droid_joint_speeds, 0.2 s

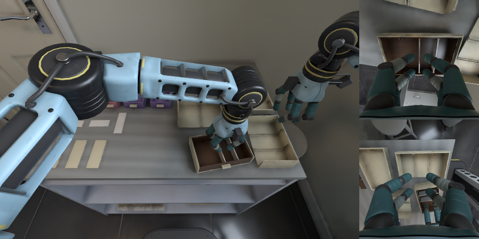R joints 83 69 -73 111 -89 100 42, 437 -305 158, 0 0 -100, -100 0 0, 27, tips 18 -22 131, 19 22 131, -19 22 131, -19 -22 131. L joints 96 -9 -102 79 -82 79 7, 386 -133 78, 0 0 -100, 19 -98 0, 15, tips 19 15 131, 19 -16 131, -19 -16 131, -19 16 131. Torso joints 633. Base. Head 0 53. Camera 128 -2 535, 60 0 -80, 0 -100 0

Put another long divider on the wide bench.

[-0.01, 0.00, 0.01, 0.00, 0.00, 0.00, 0.00, 0.76, 0.000, 0.000, 0.000, 0.000, 0.000, 0.000, 0.000, 0.000, 0.000, 0.000, 0.000, 0.000, 0.00, -0.02, -0.01, -0.01, 0.00, -0.01, 0.00, 0.86, 0.000, 0.000, 0.000, 0.000, 0.000, 0.000, 0.000, 0.000, 0.000, 0.000, 0.000, 0.000, -0.001, 0.000, 0.000, 0.00, 0.00, 0.00]
